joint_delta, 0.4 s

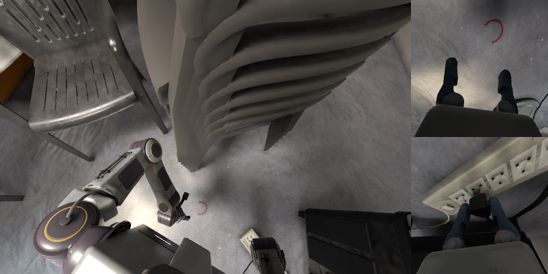R joints 28 -4 -35 80 11 62 85, 54 -408 97, 29 -17 -94, 65 76 6, 30. L joints 58 13 36 113 24 56 149, 100 99 185, 10 -14 -98, -36 -93 10, 72. Torso joints 8. Base. Camera 210 25 1025, 32 16 -93, 44 -90 0

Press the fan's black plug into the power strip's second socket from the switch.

R483517497429488450495470 L500500500500499500500500 B500500500
